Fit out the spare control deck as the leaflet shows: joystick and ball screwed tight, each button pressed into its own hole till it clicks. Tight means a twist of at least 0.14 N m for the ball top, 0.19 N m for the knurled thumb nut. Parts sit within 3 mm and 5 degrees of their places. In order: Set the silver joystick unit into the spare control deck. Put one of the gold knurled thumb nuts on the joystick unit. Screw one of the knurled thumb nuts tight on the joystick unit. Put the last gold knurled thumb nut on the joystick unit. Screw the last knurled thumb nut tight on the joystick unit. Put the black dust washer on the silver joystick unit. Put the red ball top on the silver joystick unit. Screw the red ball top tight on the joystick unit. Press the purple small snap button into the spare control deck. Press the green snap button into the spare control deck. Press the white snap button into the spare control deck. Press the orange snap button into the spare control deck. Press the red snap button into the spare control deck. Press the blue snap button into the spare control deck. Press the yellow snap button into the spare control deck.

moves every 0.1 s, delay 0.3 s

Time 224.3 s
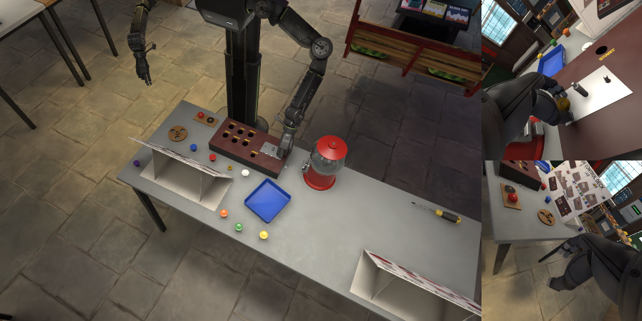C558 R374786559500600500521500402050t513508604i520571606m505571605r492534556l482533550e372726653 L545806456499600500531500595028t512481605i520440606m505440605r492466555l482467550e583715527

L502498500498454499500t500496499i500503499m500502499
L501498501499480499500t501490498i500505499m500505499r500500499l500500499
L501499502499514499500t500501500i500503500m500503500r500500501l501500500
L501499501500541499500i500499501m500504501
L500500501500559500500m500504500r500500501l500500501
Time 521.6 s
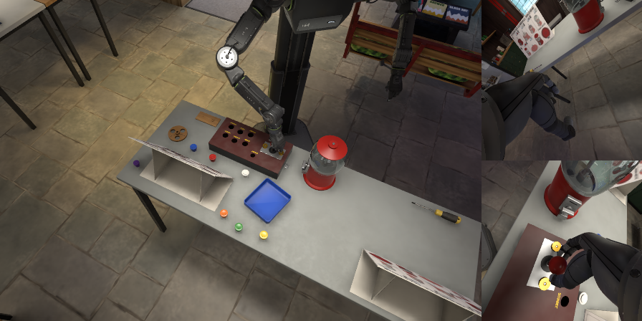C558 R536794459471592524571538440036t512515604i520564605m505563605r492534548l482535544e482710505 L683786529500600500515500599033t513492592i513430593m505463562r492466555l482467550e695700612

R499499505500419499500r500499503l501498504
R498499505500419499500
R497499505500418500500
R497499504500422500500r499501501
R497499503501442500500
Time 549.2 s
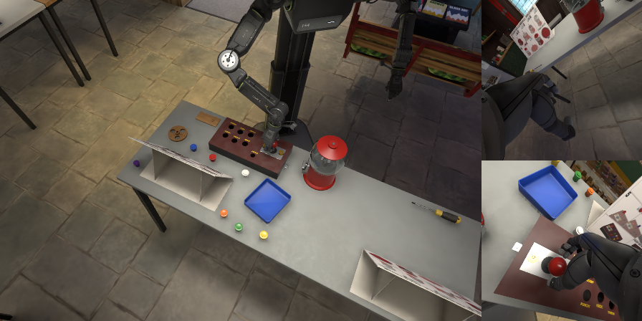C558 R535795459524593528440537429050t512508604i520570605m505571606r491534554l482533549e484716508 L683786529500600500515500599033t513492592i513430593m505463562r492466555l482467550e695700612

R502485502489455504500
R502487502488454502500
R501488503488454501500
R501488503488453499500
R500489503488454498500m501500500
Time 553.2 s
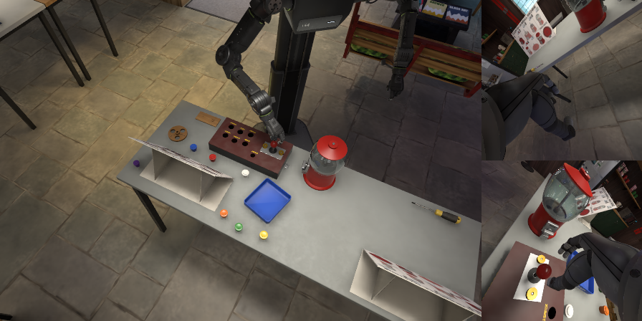C558 R536780459500600500570500429049t513509604i520570605m506570606r491534555l482533550e482734539 L685785529500600500513500599033t513492592i513430593m505463562r492466555l482467550e695699612

R499436502500501499500 L547461516500487499500e473511535
R499445502e484477483 L548460516500487499500e470521531
R500460501e484476485 L549461516500487499500e470528524
R500473501e485478488 L549462515500487500500e472532515
R500484501e490485493 L543466514500488500500e478531507
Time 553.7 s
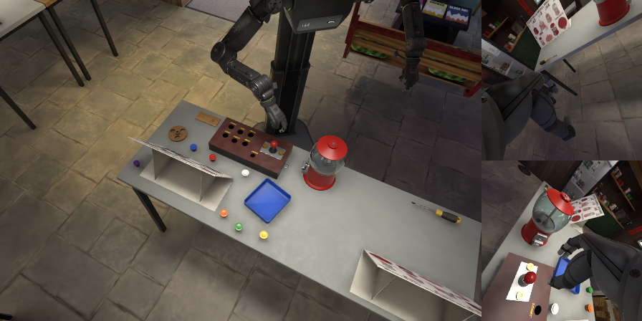C558 R536758459501600499569499428045t513511604i520568605m506569605r491534555l482533550e477728536 L700773534500600500499500600033t513492592i513430593m505463562r492466555l482467550e691695621

L536471512500490500500e484526502
L526479510500493500500e489520499
L518485507500495500500e493515497
hold
hold
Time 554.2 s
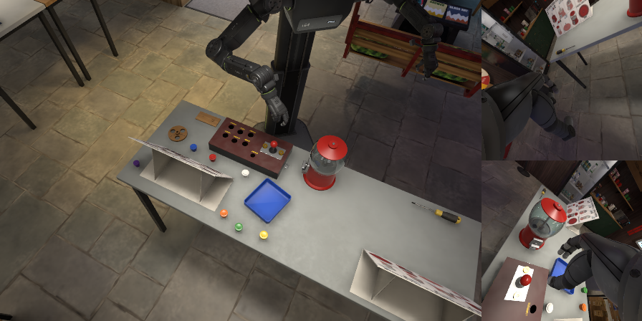C558 R536749459501600499569499428046t513510604i520568605m506569606r491534555l482533550e472721531 L717759539500600500483500599033t513492592i513430593m505463562r492466555l482467550e681705627

L501498501
hold
hold
hold
B504497495
B511491485
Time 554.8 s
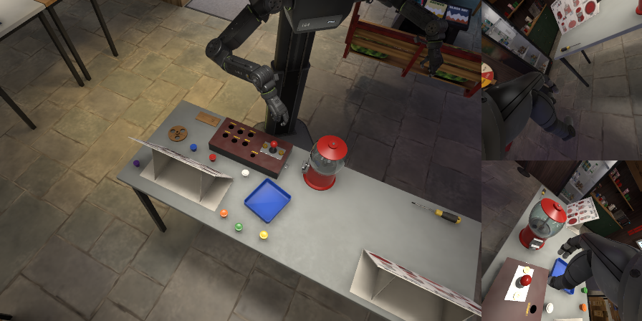C558 R536749459501600499569499428046t513510604i520568605m506569606r491534555l482533550e472721531 L720757540500600500480500598033t513492592i513430593m505463562r492466555l482467550e680709626

B519483474
B527477463
B534470454
B539465446
B543460439
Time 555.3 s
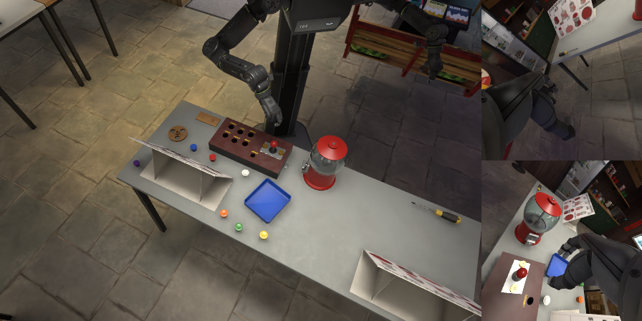C558 R527748457500600498565498424046t513510604i520568605m506569606r491534555l482533550e467721531 L715757528499600500485500599033t513492592i513430593m505463562r492466555l482467550e679709617

B547456433
B550453429
B551452427
B551452426
B551453428
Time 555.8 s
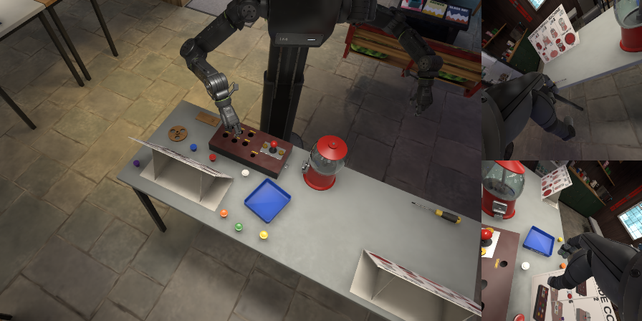C558 R483749444500600499547499412046t513510604i520568605m506569606r491534555l482533550e443721530 L683757473499600500506500600033t513492592i513430593m505463562r492466555l482467550e668709572

B549455431
B545458436
B540463442
B535468450
B529474459
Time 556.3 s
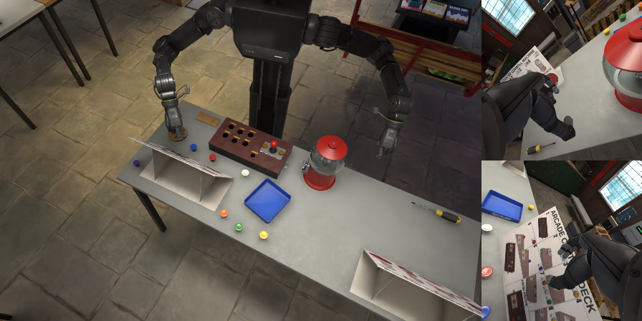C558 R430749443500600499523499403046t513510604i520568605m506569606r491534555l482533550e413721537 L630757419500600501532500595033t513492592i513430593m505463562r492466555l482467550e641709519

B523481470
B515488480
hold
hold
hold
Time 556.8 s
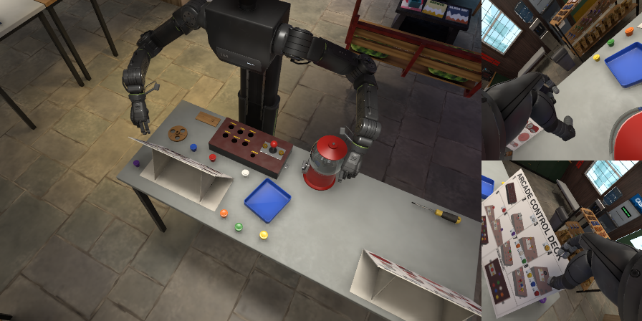C558 R398749449501600499508499400046t513510604i520568605m506569606r491534555l482533550e395721545 L592756396500600500546500589033t513492592i513430593m505463562r492466555l482467550e617709490

hold
hold
hold
hold
hold
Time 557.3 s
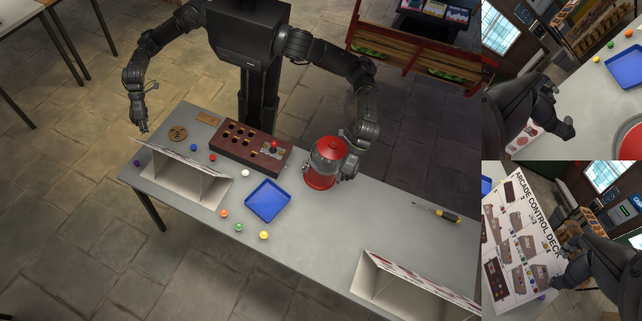C558 R398749450500600499507499400046t513510604i520568605m506569606r491534555l482533550e394721546 L592757395499600500547500588033t513492592i513430593m505463562r492466555l482467550e614709487

hold
R494498506
R484497509
R470497515
R459499520
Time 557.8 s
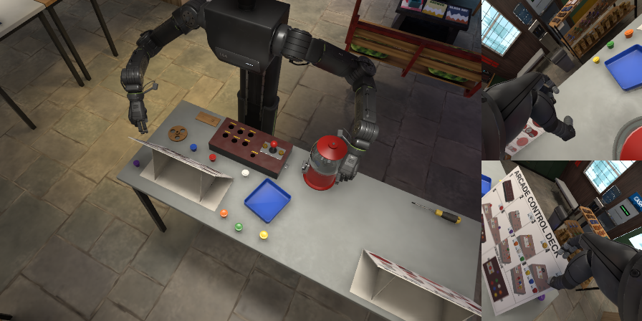C558 R397749450500600499507499400046t513510604i520568605m506569606r491534555l482533550e394721546 L591757395500600500547500588033t513492592i513430593m505463562r492466555l482467550e614709487

R450505522499500500500
R444512522
R444524517
R448536511
R457548503
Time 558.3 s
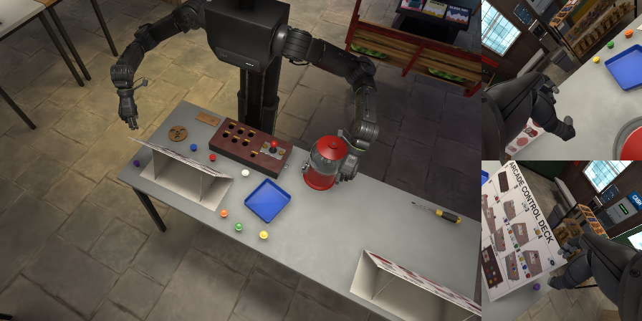C558 R384749455500600498507498400046t513510604i520568605m506569606r491534555l482533550e392716551 L591757395500600500547500588033t513492592i513430593m505463562r492466555l482467550e614709487

R466558497
R478565490499500501500
R488567486
R497567483
R504565482
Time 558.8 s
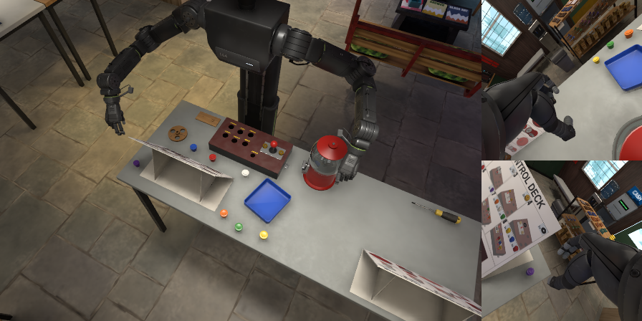C558 R366765458501600498507498400046t513510604i520568605m506569606r491534555l482533550e392718550 L591757395500600500547500588033t513492592i513430593m505463562r492466555l482467550e614709487

R510562482
R513557483
R514550485
R512541487499500501500
R510531491
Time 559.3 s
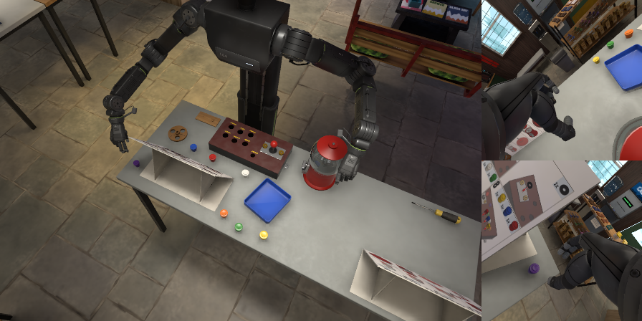C558 R365790451501600497507497400046t513510604i520568605m506569606r491534555l482533550e398728537 L591757395500600500547500588033t513492592i513430593m505463562r492466555l482467550e614709487

R507523495
R504514497
R502508499
hold
hold
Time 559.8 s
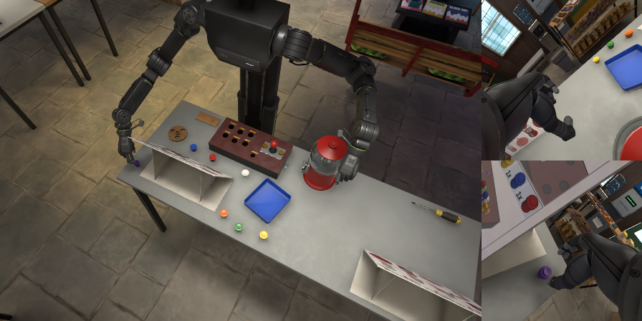C558 R369804447500600496507496400046t513510604i520568605m506569606r491534555l482533550e404734528 L591757394500600500547500588033t513492592i513430593m505463562r492466555l482467550e614709487

hold
hold
R500505502
R500510502
R499515502
R498518502
